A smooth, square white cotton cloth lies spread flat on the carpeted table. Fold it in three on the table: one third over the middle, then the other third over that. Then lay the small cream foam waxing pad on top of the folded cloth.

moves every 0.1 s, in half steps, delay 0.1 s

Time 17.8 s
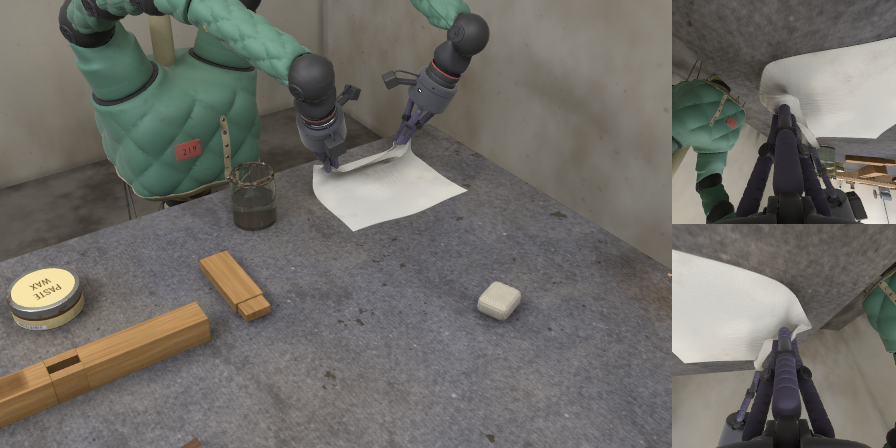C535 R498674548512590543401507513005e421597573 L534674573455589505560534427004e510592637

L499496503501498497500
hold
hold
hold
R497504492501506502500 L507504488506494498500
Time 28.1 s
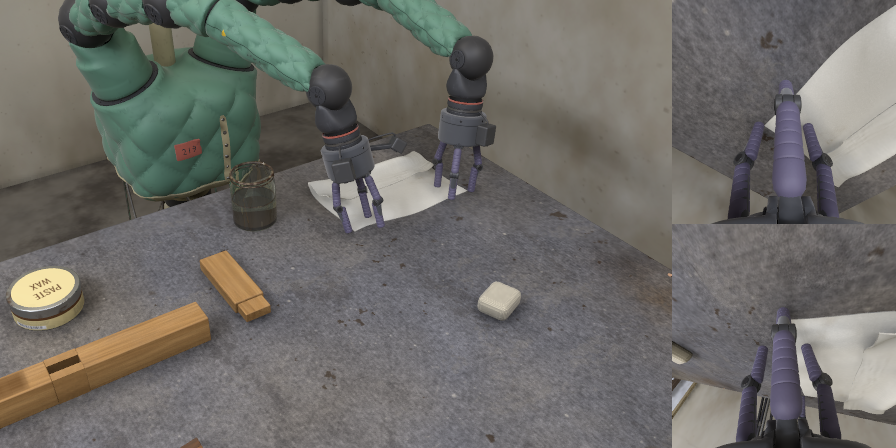C535 R513683515525595481426531560054e427603574 L557684542493598480404488475061e508610624

R496510527501500502460 L482508517500500500490
R498512537501500502460 L477510523500500500490
R499514539503500501460 L473512525501500502490
R500514529503500501460 L479514519501500502490
R498512511502500499476 L486514512501500502490
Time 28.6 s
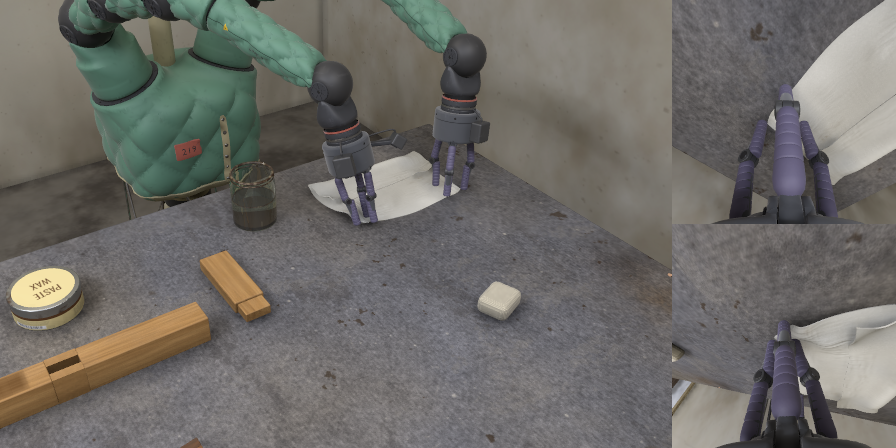C535 R513684520525595481426531560015e427600576 L554684545494598479404489475050e508604627

L488514508502500503490
L491514504502500503490
L492514503501500502490
L494514502501500502490
L496512501500500500490
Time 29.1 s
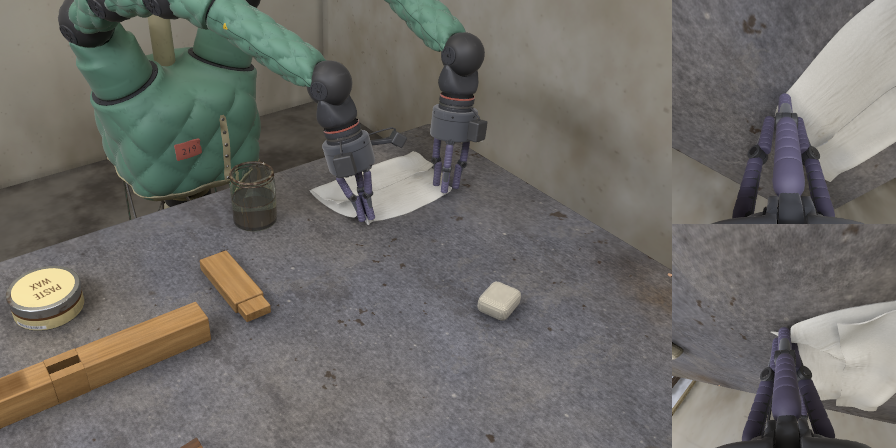C535 R514684521526595481426532560005e427600576 L553684546493598480404488474027e508602628

L499512498500500500490
L499512498499500498490
L497510499501500497492
L497510499501500497493
L497510499502500499494
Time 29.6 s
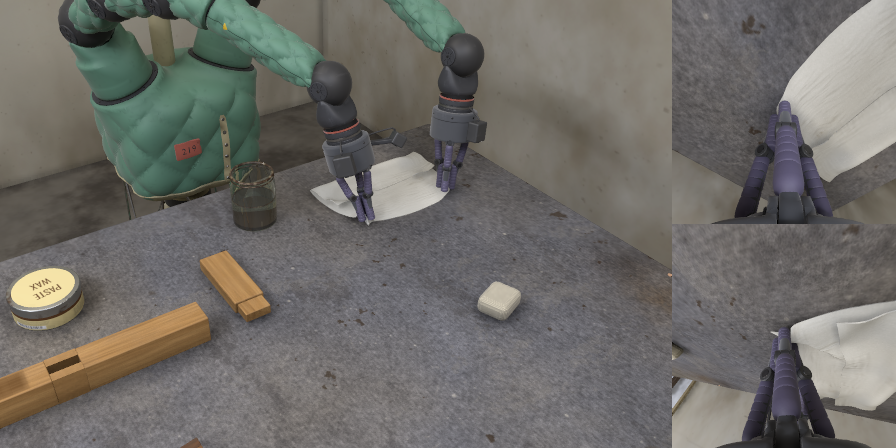C535 R514684521526595481426532560005e427600576 L553684546493598480404488474009e508602628

hold
hold
R492486503501498504500 L496484501500502500500
R492462503498492504500 L496458501499508498500
R495442503494470502500 L494440502493524497500
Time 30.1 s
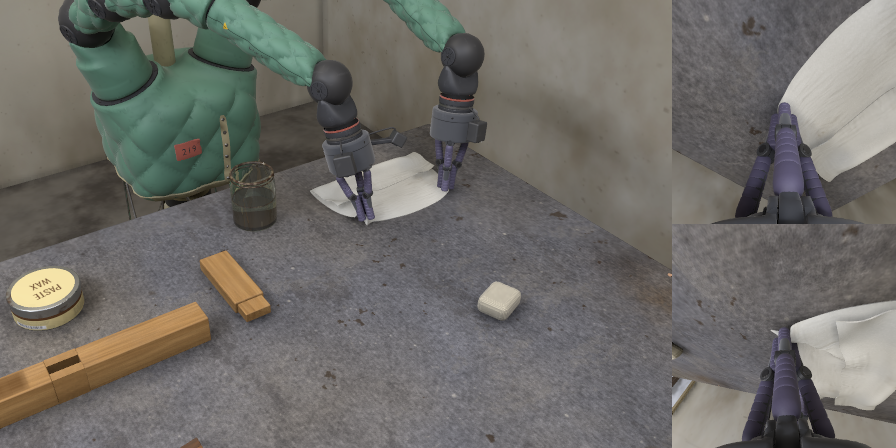C535 R514683521525595482426531559005e427600576 L553684546493598480404488475008e508602628

R498434504489448498500 L494432502487538494500
R497448507483430489500 L493446504476544499500
R496468505483422482500 L493466504467544505500
R493482504484418477500 L496480508463540510500
R491486504485418474500 L497486509461538509500
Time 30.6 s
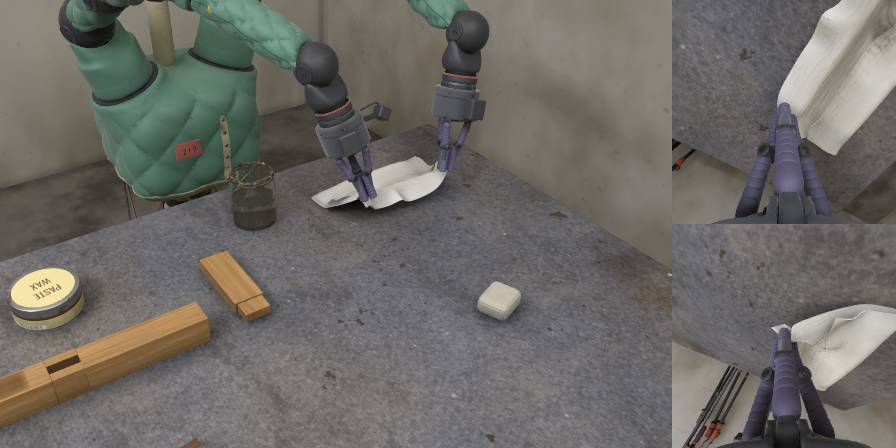C535 R514674522538591486411540521004e421592576 L552674546486594469401486504008e509595633

R489488505481418472500 L496488512460540508500
R487488506477420472500 L497488514456544503500
R487490509468426471500 L496490515454550492500
R486492512460434472500 L496488515450554483500
R484492513454438471500 L493490519450558476500
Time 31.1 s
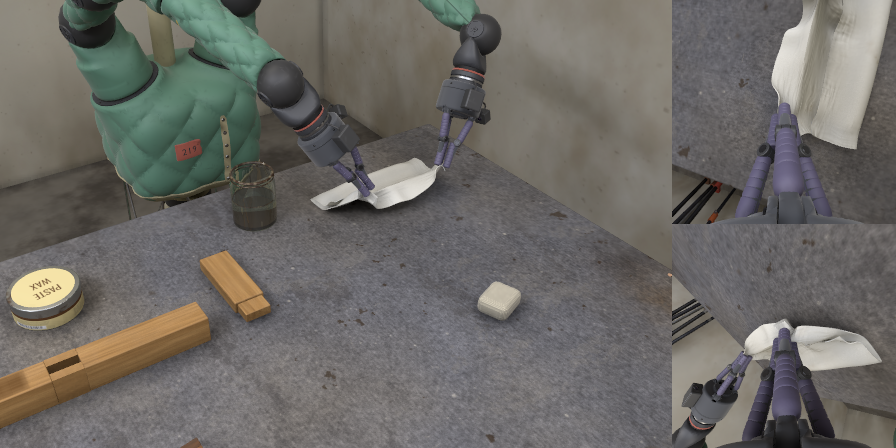C535 R513672524560580501426556463004e412589571 L551672548470580449408491539008e514594641

R482492517451440470500e464504500 L490490521448558472500
R482494519446442476500e468508509 L488494525452556464500
R479496523437448484500e471500522 L484496527456552452500e505472533
R477498530428454493500 L483498533460546440500
R474502537422458499500 L478500536462542432500
